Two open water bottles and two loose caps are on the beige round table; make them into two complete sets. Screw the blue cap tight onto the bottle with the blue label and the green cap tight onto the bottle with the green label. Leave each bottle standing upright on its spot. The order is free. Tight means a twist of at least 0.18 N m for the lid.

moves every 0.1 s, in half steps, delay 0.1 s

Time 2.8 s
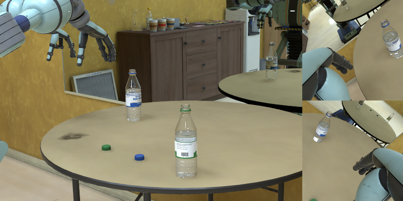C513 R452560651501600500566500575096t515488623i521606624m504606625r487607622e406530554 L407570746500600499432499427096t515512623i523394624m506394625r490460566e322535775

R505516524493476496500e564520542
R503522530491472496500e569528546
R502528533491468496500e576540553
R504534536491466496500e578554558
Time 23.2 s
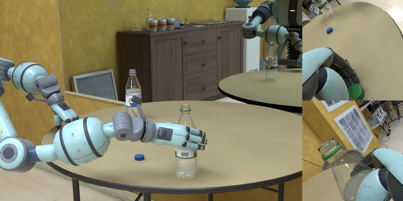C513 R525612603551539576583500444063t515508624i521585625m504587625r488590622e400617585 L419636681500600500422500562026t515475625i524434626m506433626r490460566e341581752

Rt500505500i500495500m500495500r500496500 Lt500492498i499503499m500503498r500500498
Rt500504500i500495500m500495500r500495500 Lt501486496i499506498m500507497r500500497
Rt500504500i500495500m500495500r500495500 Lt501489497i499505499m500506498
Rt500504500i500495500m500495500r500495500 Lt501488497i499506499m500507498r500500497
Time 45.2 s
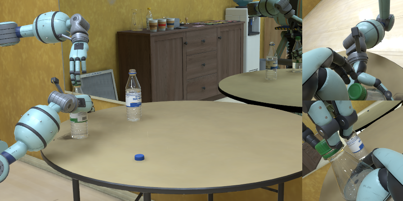C513 R426613708461542582591501542034t515520623i521569624m506570624r488578621e374633601 L428586702500600499493501600046t516484624i524423625m506422625r490460565e351545746

Lr500500501
hold
L496498499t499501500i500499500m500499500
L497480497i500498500e506482485
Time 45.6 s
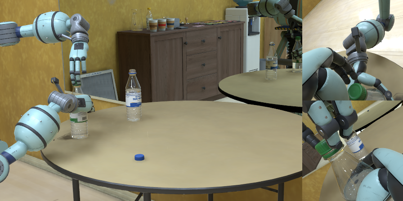C513 R426613708461542582591501542034t515520623i521569624m506570624r488578621e374633601 L428586702500600499493501600047t516484624i524423625m506422625r490460566e351545746

L497456497e507466481
R499506498 L497438497t500501500e505464479
R499504498 L497432497m500499500
R501486496 L497442497
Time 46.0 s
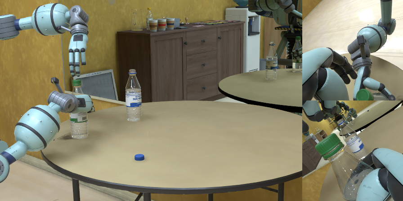C513 R426613708461542582591501542034t515520623i521569624m506570624r488578621e374633601 L428577702500600499493501600049t515485625i524421625m506421625r490460566e351538745

R504462491500502500500 L497454497
R524450471500508500500t502522496m499490496r500494499 L496472499
R544458445500514500500
R561476426500520500500 L493496496
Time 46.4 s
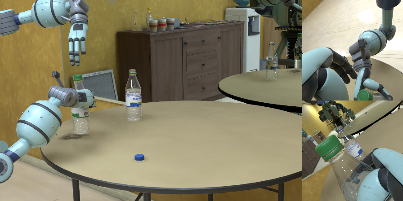C513 R430606704464542584592502538034t512520623i520569624m505570624r488578621e377633601 L428569702500600499493501600049t515485625i524421625m506421625r490460566e351534743

R569490420500522500500t504522496
R571498419500522500500
R571500419500522500500
R572498417498522500500
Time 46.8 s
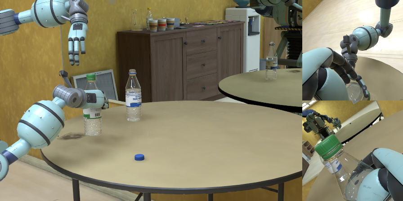C513 R444604688477541588597502524034t514520623i520569624m504570624r488578621e378630594 L428568702500600499493501600049t515485625i524421625m506421625r490460566e351533743

R574498417498524500500
R574498417500524500500
R571500419500522500500e516496500
R569500418498522500500
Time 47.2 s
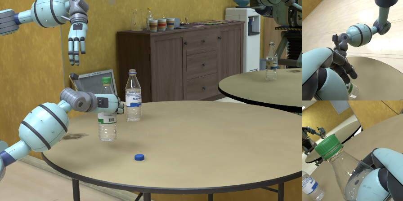C513 R461604671492541591600502508034t514520623i520569624m504570624r488578621e377628588 L428568702500600499493501600049t515485625i524421625m506420625r490460566e351534743

R571498419498524500500 L494500499
R571498419500524500500
R571498420500522500500
R571498419500522500500
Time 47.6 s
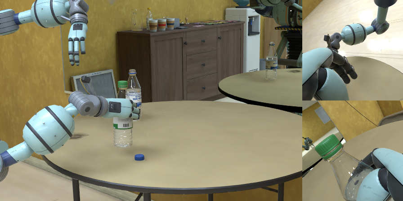C513 R476605655507541591600502492034t514520623i520569624m504570624r488578621e379626586 L428569702500600499493501600049t515485625i524421625m506421625r490460566e351534743

R571498419498524500500
R571498419498524500500
R571498419498524500500
R571496419500524500500
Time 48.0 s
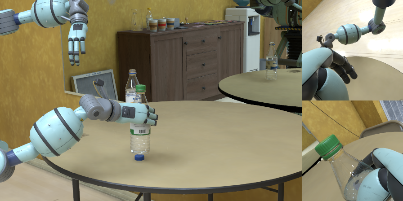C513 R492605638521541589597502476034t514520623i520569624m504570624r488578621e384624585 L428569702500600499493501600049t515485625i524421625m506420625r490460566e351534743

R571498420500522502500t504523496i501486497r499495499
R571498420498522501500
R571498419498524500500
R571498420498524500500
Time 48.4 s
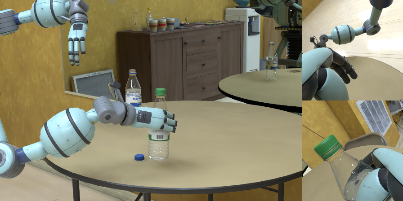C513 R508605621534542584592503461034t515520623i521569624m504570624r487577621e391621584 L428569702500600499493501600049t515485625i524421625m506421625r490460566e351534743

R568496424498522500500
R560502432498520500500
R549510442500518500500
R532522462500512500500
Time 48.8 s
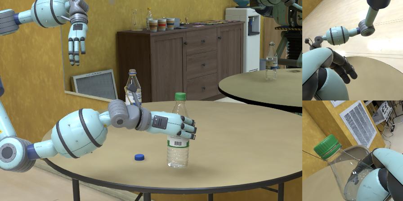C513 R522606606547542578585503448034t515520623i521569624m504570624r487577621e400617584 L428569702500600499493501600049t515485625i524421625m506421625r490460566e351534743

R512530482
R501524494
hold
hold
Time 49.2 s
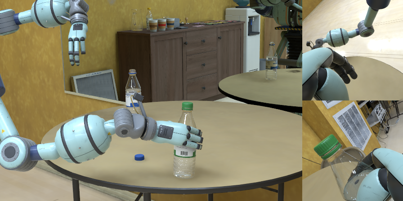C513 R525611602549541577583503445034t515520623i521569624m504570624r487577621e401616585 L428569702500600499493501600049t515485625i524421625m506421625r490460566e351534743

R496496499500502502500
R496498499
hold
Rt502523496m500491497r501495500
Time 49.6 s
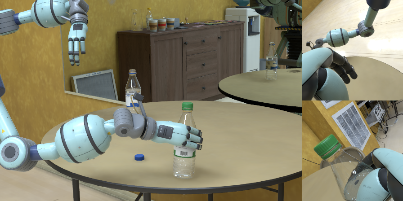C513 R525611603550542576583503444034t515520623i521569624m504570624r487577621e401617585 L428569702500600499493501600049t515485625i524421625m506421625r490460566e351534743

hold
hold
L492498498
hold
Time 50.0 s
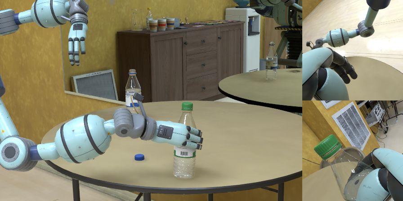C513 R525611603550542576583503444034t515520623i521569624m504570624r488577621e401617585 L428569702500600499493501600049t515485625i524421625m506421625r490460566e351534743

hold
hold
hold
R498502500
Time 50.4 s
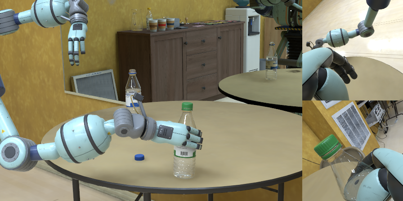C513 R525611603550542576583503444034t515520623i521569624m504570624r488577621e401617585 L428568702500600499493501600049t515485625i524421625m506420625r490460566e351533743

R498506500
R496510499
R497496497
hold
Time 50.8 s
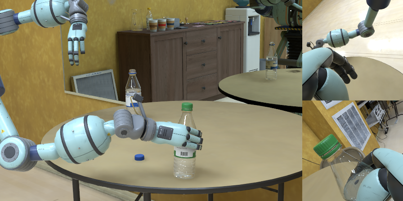C513 R525612603550541576583503444034t515520623i521569624m504570624r488577621e401617586 L428568702500600499493501600049t515485625i524421625m506420625r490460566e351533743

hold
hold
Rt502523495r500494499
hold
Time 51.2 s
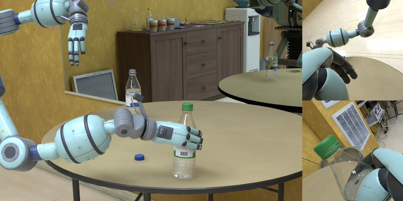C513 R525612602550542576583503444034t515520623i521569624m504570624r488577621e401617585 L428568702500600499493501600049t515485625i524421625m506421625r490460566e351534743

R498498500t502520496i499488497m500492497r500495499
Rt501508499i500495499m500497499r500498500
Rt500499500i501500500m500501500r500501500
Ri501501500
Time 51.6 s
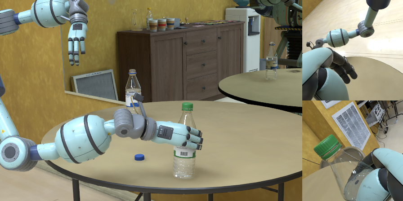C513 R525612603550542576583503444036t515519623i521570624m504570624r488577622e401617585 L428568702500600499493501600049t515485625i524421625m506421625r490460566e351534743

Rt500500501m500501500r500501500
Rt500501500i500501500m500501500r500501500
Rt500499500i500502500m500502500r500503500
Rt501495500i500507500m500508500r500506500
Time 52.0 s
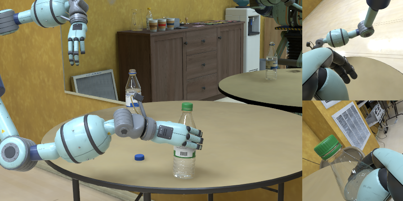C513 R525612603550542576583503444040t514517624i522572625m504572625r488579622e401617585 L428568702500600499493501600049t515485625i524421625m506421625r490460566e351533743

Rt501489501i499514501m500512501r500509500
Rt501486501i499515501m500513501r500510500
Rt500486500i500513500m500512500r500511500
Rt500488500i500510500m500512500r500511500
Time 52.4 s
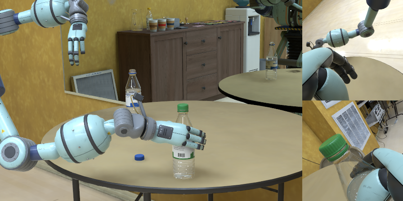C513 R525612603550542576583503444067t515505624i521587626m504585626r488590622e401617585 L428568702500600499493501600049t515485625i524421625m506420625r490460566e351534743

Rt500494500r500506500
Rt500499500r500502500
Rt500502500r500499500
Rt500502500r500498500
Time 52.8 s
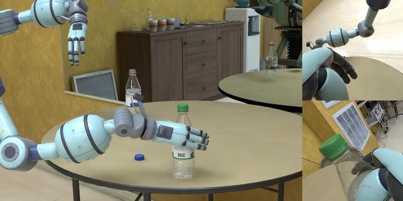C513 R525612603550542576583503444083t515497624i521595626m504595625r488598622e401617585 L428568702500600499493501600049t515485625i524421625m506420625r490460566e351534743

hold
hold
R485488478t500497500i500503500m500503500r500503500
R470478456
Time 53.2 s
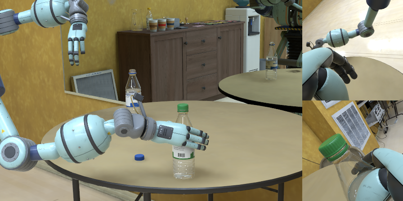C513 R525612603550542576583503444082t515498624i521595626m504595625r488596622e401617585 L428568702500600499493501600049t515485625i524421625m506420625r490460566e351534743

R457468438
R455466431
R457466432
R461470439
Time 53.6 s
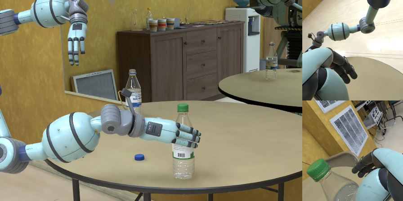C513 R517605590550542576583503444088t515495624i521598625m504598625r488599622e396616580 L428568702500600499493501600049t515485625i524421625m506421625r490460566e351534743

R467474451
R474482463
R485490478
hold
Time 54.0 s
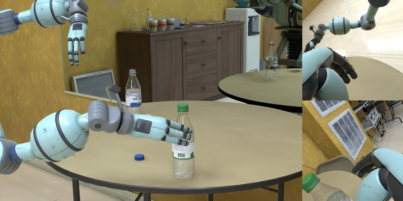C513 R511600581550542576583503444088t515495624i521598625m504598625r488599622e392614575 L428568702500600499493501600049t515485625i524421625m506420625r490460566e351534743

hold
hold
hold
hold
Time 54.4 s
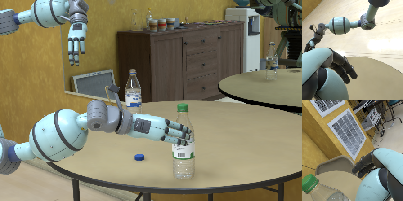C513 R511600580550542576583503444088t515495624i521598625m504598625r488599622e392614574 L428568702500600499493501600049t515485625i524421625m506420625r490460566e351534743

Rt500499500i500501500m500501500r500499500
Rt500497500i501504500m501503500r500481498
Rt500495499i502506499m501505500r501452482
Rt500494499i503505499m502507500r502446457
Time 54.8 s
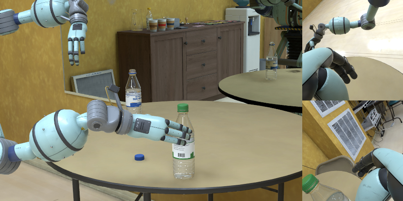C513 R511600580550542576583503444093t515493624i522602625m505600626r488586621e392614574 L428568702500600499493501600049t515485625i524421625m506420625r490460566e351534743

Ri502503499r502464452
hold
hold
Rr500500494
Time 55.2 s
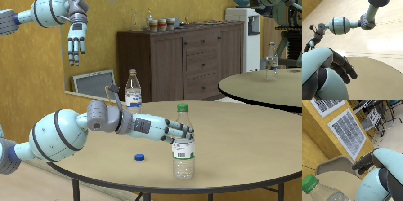C513 R511600580550542576583503444096t515488623i524605624m506606626r490539571e392614574 L428568702500600499493501600049t515485625i524421625m506420625r490460566e351534743

Rr500501495
hold
hold
Lt500501500i499499501
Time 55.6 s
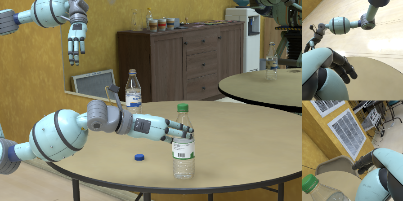C513 R511600580550542576583503444096t515488623i524605624m506606626r490540566e392614574 L428568702500600499493501600049t515485625i524421625m506420625r490460566e351534743

Lt500506501i499493502m500496501r500501504
Lt500515501i498484501m500488501r499500523
Lt500521499i498481499m499480500r498475549
Lt500520498i498484498m498478499r498448550
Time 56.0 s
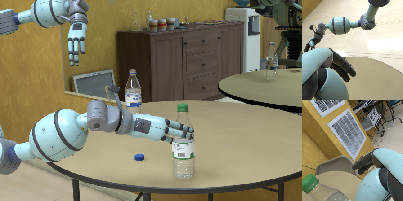C513 R511600580550542576583503444096t515488623i524605624m506606626r490540566e392614574 L428568702500600499493501600070t515496626i523409627m506412627r490462582e351534743

Lr498436529
Li499494498r499461507
Li500497499r500483498
Lr500492498
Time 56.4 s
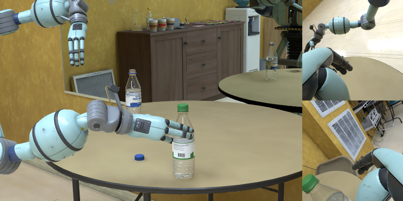C513 R511600580550542576583503444096t515488623i524605624m506606626r490540566e392614574 L428568702500600499493501600096t515512623i521396624m504394625r487400623e351534743

Lr500494499
hold
hold
hold
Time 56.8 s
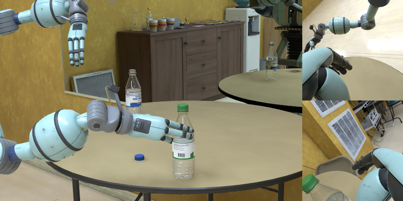C513 R511600580550542576583503444096t515488623i524605624m506606626r490540566e392614574 L428568702500600499493501600096t515512623i521394624m504394625r487393621e351534743

hold
hold
hold
hold
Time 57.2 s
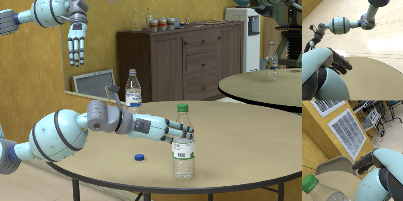C513 R511600580550542576583503444096t515488623i524605624m506606626r490540566e392614574 L428568702500600499493501600096t515512623i521394624m504394625r487393621e351534743

hold
hold
hold
hold
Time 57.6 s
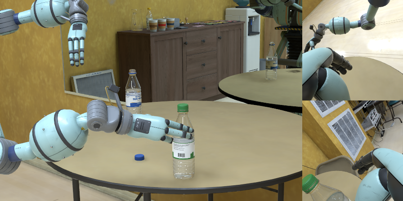C513 R511600580550542576583503444096t515488623i524605624m506606626r490540566e392614574 L428568702500600499493501600096t515512623i521394624m504394625r487393621e351534743

hold
hold
hold
hold
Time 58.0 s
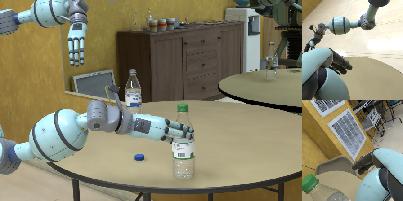C513 R511600580550542576583503444096t515488623i524605624m506606626r490540566e392614574 L428568702500600499493501600096t515512623i521394624m504394625r487393621e351534743

hold
hold
hold
hold
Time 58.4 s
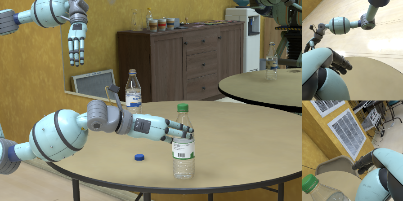C513 R511600580550542576583503444096t515488623i524605624m506606626r490540566e392614574 L428568702500600499493501600096t515512623i521394624m504394625r487393621e351534743

hold
hold
hold
hold
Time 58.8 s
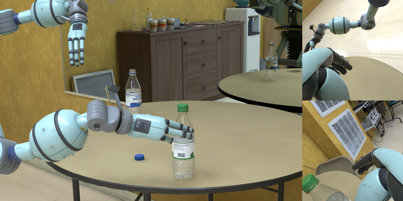C513 R511600580550542576583503444096t515488623i524605624m506606626r490540566e392614574 L428568702500600499493501600096t515512623i521394624m504394625r487393621e351534743

hold
hold
hold
hold
